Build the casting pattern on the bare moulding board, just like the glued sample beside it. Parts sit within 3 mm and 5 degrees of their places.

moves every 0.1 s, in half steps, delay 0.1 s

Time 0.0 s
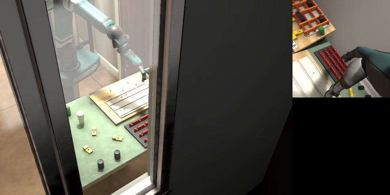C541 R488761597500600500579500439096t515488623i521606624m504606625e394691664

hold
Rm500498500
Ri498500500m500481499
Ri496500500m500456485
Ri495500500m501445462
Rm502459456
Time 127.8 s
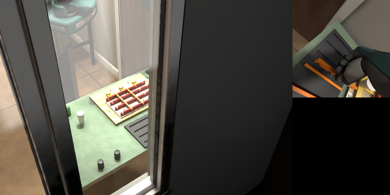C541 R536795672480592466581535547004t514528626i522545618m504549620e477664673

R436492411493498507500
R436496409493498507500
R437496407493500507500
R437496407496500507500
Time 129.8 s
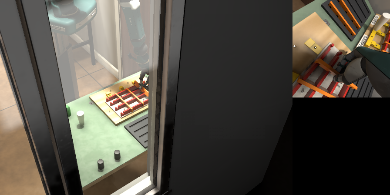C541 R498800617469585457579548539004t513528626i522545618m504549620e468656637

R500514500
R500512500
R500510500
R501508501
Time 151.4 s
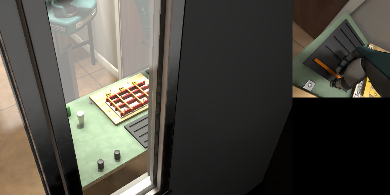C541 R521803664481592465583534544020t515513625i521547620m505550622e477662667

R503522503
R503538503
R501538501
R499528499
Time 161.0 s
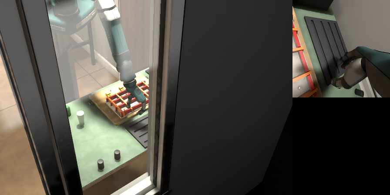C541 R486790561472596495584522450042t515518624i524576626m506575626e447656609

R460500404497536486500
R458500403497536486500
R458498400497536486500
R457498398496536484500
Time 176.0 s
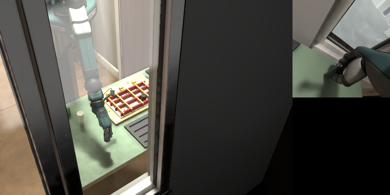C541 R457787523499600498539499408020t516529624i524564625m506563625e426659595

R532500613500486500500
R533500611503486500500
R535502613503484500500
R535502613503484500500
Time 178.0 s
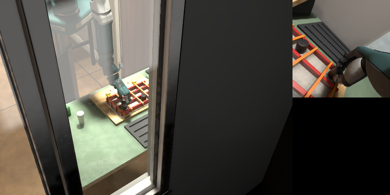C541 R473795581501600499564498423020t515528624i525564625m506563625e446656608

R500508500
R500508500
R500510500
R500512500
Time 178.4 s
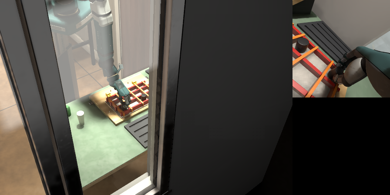C541 R473797581501600499563498423020t515528624i525564625m506563625e446657607

R500512500
R500510500
hold
Rt503520494i497489497
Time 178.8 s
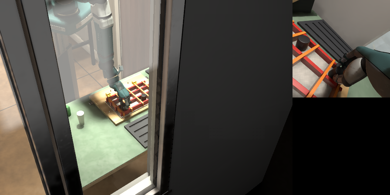C541 R473799581501600499564498423020t515528624i525564625m506563625e446659607

hold
hold
Rt501510497i499494498m500495498
Rt499500500i501500500m500500501
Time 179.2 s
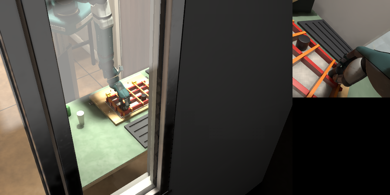C541 R473799581501600499564498423020t516528624i524564626m506563625e447659607

Rt499498500i501502500m500502500
Rt500496500i500504500m500504500
Rt500491500i500511500m500512499
Rt500488500i499512500m500513500
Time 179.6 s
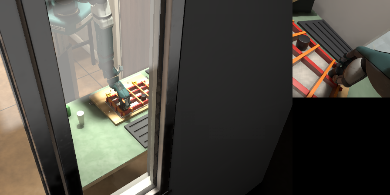C541 R473799581501600499564498423027t515525624i524567626m506567626e447659607

Rt500493500m500509500
Ri500503500m500503500
hold
hold
R500488500
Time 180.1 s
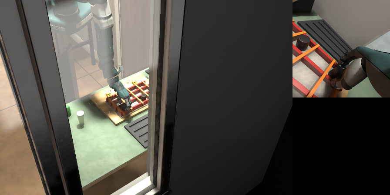C541 R473799581501600499564498423046t515516624i524577626m506577625e447659607

R500468500
R480454500500504500500
R445450502501510501500
R412460501503516503500
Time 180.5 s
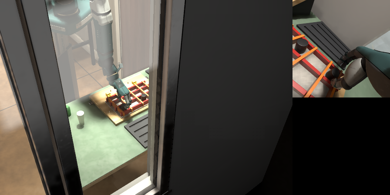C541 R471794581501600499563498422046t515516624i524577626m506577625e445654608

R395478501504520504500
R388494499504524504500
R385500499504526504500
R383500499504526504500
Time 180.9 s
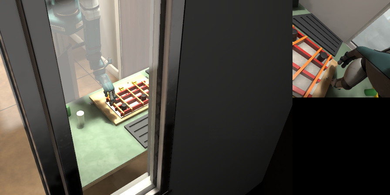C541 R448788581499600501549502413046t515516624i524577626m506577625e430647602

R383500499504528504500
R383500499506530503500
R383500499506532503500
R381502498506532503500
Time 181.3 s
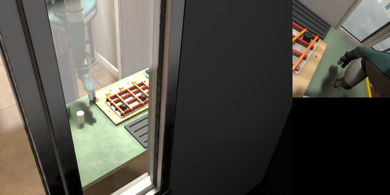C541 R427788581497600505532505405046t515516624i524577626m506577625e418646598

R380504499506532503500
R391510499504530504500
R414516499503524503500
R445516499501516501500
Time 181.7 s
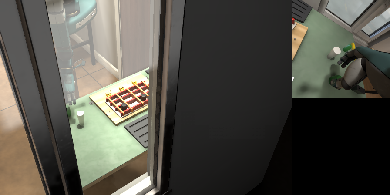C541 R404789581497600509509509401046t515516624i524577626m506577625e400646594

R473510499
hold
hold
hold
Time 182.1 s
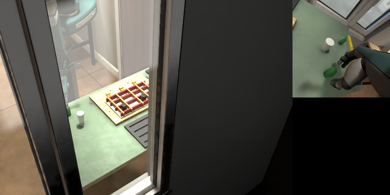C541 R397791581498599510502510401046t515516624i524577626m506577625e394649593

hold
R500518492
R500536483
R500548486
R501548493
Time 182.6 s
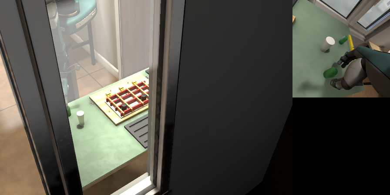C541 R397795579497599510502510401046t515516624i524577626m506577625e394652591

R501540499
R501528501
R500514500
hold
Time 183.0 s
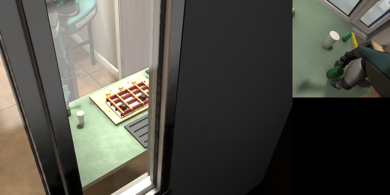C541 R398804579498599510502510401046t515516624i524577626m506577625e394662588

hold
hold
Rt500506500i500494500m500495500
hold
Ri500494500m500495500
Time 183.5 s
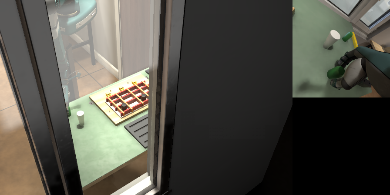C541 R397804578498599510502510401044t515517624i524576626m506576625e394662588

Rt500504500i500494500m500495500
Rt500504500i500494500m500495500
Ri500493500m500495500
Rt500504500i500493500m500495500
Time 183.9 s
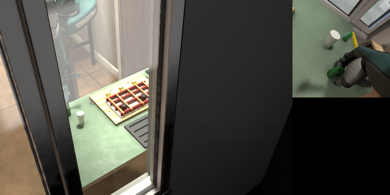C541 R397804579498599510502510401030t515523624i524568626m506569625e394662588

Rt500499500i499499499m500495500
Rm500495500
Rt501509498i499493498m500497498
R500490500t501518496i499489498m500495497
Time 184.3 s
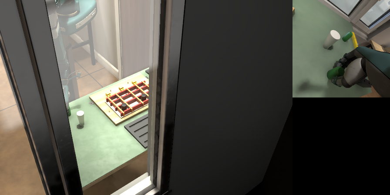C541 R397804578498599510502510401028t515522625i524565625m506564626e394662588

R500472500501498501500t501518496
R507448504501496501500
R520424508500494500500
R541420515500488500500i498490497
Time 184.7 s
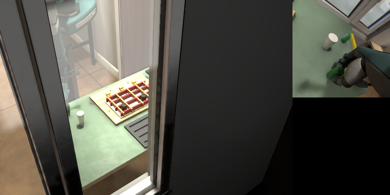C541 R398796579497599510504511401025t515524624i525564626m506565625e396651592

R565434525500480500500t502518496i498489497m500494498
R587458535500472500500t503520495i498488496m500493497
R599480539500468500500t503522494i497487496m500492497
R605494542500464500500
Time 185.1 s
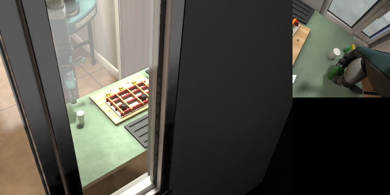C541 R410784584496599509517510402024t515525624i525564626m506565625e405641597

R608500542499464499500
R608502542500464497500
R609502543500464497500
R609500543500464497500
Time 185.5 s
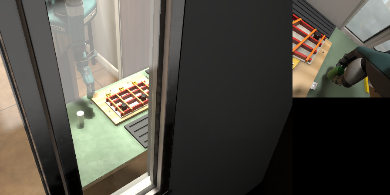C541 R433784593493600507545509411024t515525624i524564626m507565625e427641605

R608500545500464497500
R608500545500466497500
R608502545500466497500
R608502545500468497500
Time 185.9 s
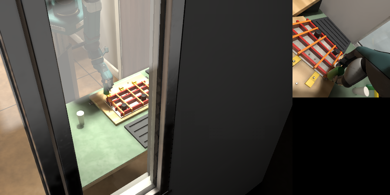C541 R452784601493600505564509423024t515525624i524564626m507565625e439641612

R608500545500470497500
R608500545500472497500
R606500546500472497500
R606500546500474497500
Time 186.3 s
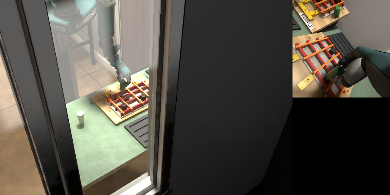C541 R474784610493600503579507439024t515525624i524564626m507565625e451641624

R605500545500476497500
R605502545501478499500t503521494i498486495
R605502545501480499500
R601510543500480497500
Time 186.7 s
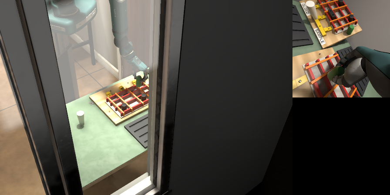C541 R495784619493600501589507455024t515525624i524564626m507565625e459642634

R595526543500482497500
R574542533500488497500
R543552520500494497500
R517544508
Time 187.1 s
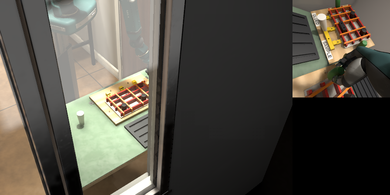C541 R514789627494600500594506466024t515525624i524564626m507564625e467650641

R503522503
R499504501500500500500
hold
hold
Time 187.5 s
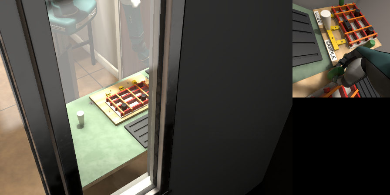C541 R516795628494600501594506467024t515525624i524564626m507564625e470655642

R501500499501504499500
R501502496506510497500
R500504494506512497500
R500508497
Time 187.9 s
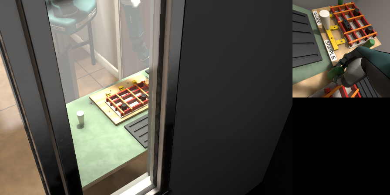C541 R517795628495600503593506464024t515525624i524564626m507564625e470656641

R499508499
R500508500
R500510500
R500512500t504522494i498486495m499493498
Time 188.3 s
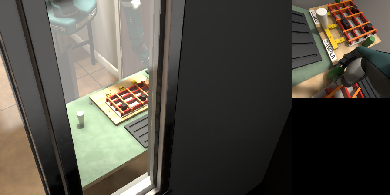C541 R517797627496600504592505461024t515525624i524564626m507564625e470658641

R500512500
R500510500
R499508501
hold
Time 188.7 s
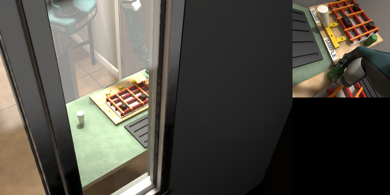C541 R517799627496600504592505461024t516525624i525563626m506564625e471660640

hold
Rt502516496i497489497m500495499
Rt501506499i499496499m500498499
R500500500t500499500i500501500m500501500
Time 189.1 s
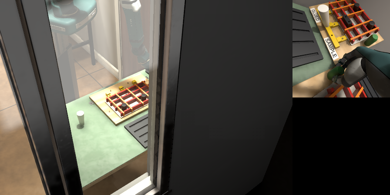C541 R517799627496600504592505461025t516525624i524564626m506564625e471660640

Rt500497500i501503500m500503500
Rt500495500i500505500m500505500
Rt500489500i500514499m500513500
Rt500493500i499511500m500511500
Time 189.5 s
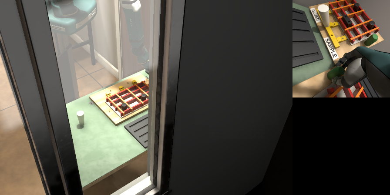C541 R516800627496600504592506461033t516520625i525568626m506569625e471660640

Rt500497500m501507500
Rt500501500i499501500m501501500
hold
R500496500
R500478500
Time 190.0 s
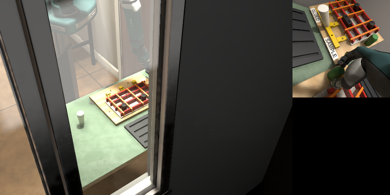C541 R517799627496600504592505461047t515516625i524577626m507577625e471660640

R496458496
R479440482500506500500
R459434465500510500500
R437452447500516500500
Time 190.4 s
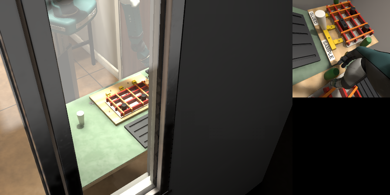C541 R515792626496600504591505460046t515516625i524577626m507577625e468653640

R422478431500520500500
R415494424500524500500
R413498423499524501500
R410500423499526501500
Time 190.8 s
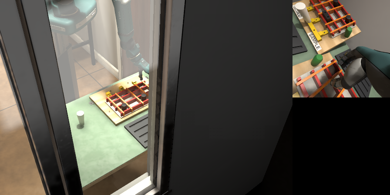C541 R498785611497600504584505445046t515516625i524577626m507577625e458644629

R410502420497526500500
R410500420497528500500
R409500421497528500500
R410500420497528500500
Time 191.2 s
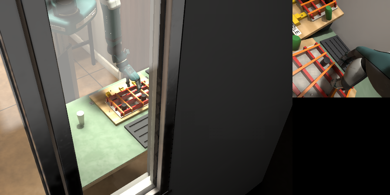C541 R482785597498600504573504432046t515516625i524577626m507577625e450644620

R409502421499528501500
R409500421499528501500
R409500421499526501500
R409500421497526500500
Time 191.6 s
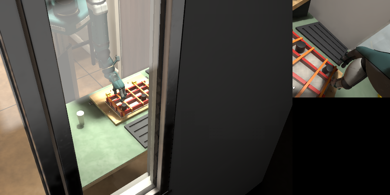C541 R462785579499600503556503417046t515516625i524577626m507577625e435644607

R409500421497526500500
R408500420497526500500
R408500423499524501500
R409500424499524501500
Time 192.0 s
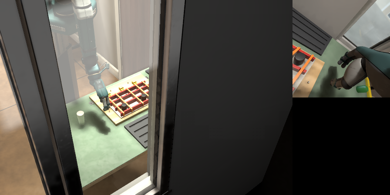C541 R446785564499600502541502409046t515516625i524577626m507577625e426645601

R408500423499524501500
R408500423497522500500
R409500424496520501500
R410506426497520503500
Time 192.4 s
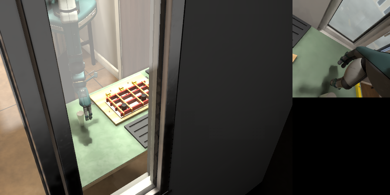C541 R426785546499600501522501403046t515516625i524577626m507577625e410648595

R413512428499518501500
R430524445499514501500
R453534465499508501500
R477524483499504501500
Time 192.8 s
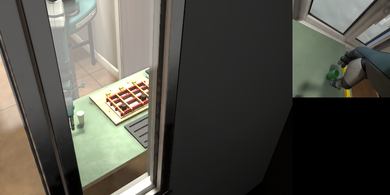C541 R410789533498600501511501401046t515516625i524577626m507577625e401655590

R491508494
hold
hold
R498516487
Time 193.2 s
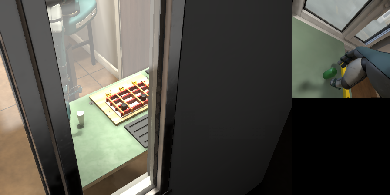C541 R409791531498600500510500400046t515516625i524577626m507577625e401656590

R500534475
R500548480
R500550492
R500542497
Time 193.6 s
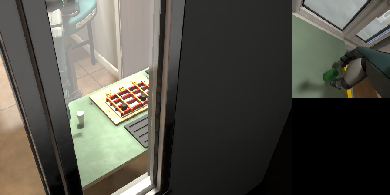C541 R409797528498600501510501400046t515516625i524577626m507577625e401662588

R500528500
R500514500
hold
hold
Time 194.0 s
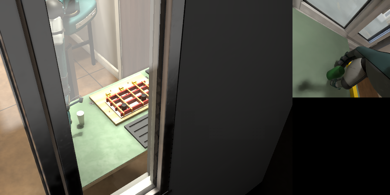C541 R408804527498600500510500400046t515516625i524577626m507577625e401669586

hold
Rt500506500i500495500m500495500
hold
Rt500506500i500494500m500495500
Rt500505500i500494500m500495500
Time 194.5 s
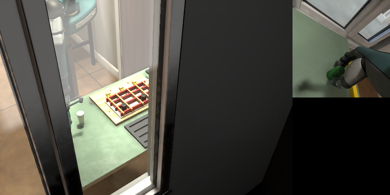C541 R408804527498600500510500400037t516521625i524573626m507573625e401669586

Rt500505500i500494500m500495500
Rt499505500i500494500m500495500
Rt499505500i500494500m500495500
Rt500500499i500499500m500494500
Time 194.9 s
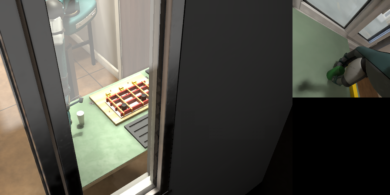C541 R409804527498600500510500400027t515525625i524567626m507567626e401669586

Rt501506498i499497499m500498499
Rt502515496i499494498m499495497
R500492500t502523494i499490497m499493496
R500474500499502499500t502523493i499489496m499491496
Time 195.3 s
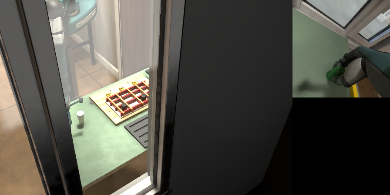C541 R408804528498600500510500400025t515526624i524566626m506566625e401668586

R503450503
R507426507500498500500t502521494i498489497
R516412518500496500500
R527410532500494500500
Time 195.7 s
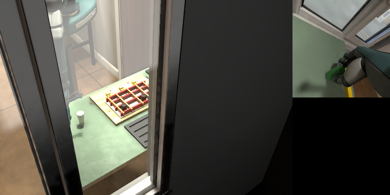C541 R409794528498600499510499400024t515527624i524566625m506566625e401660589

R541428549500490500500
R556452563500486500500
R566476573500484500500
R571492576503482500500
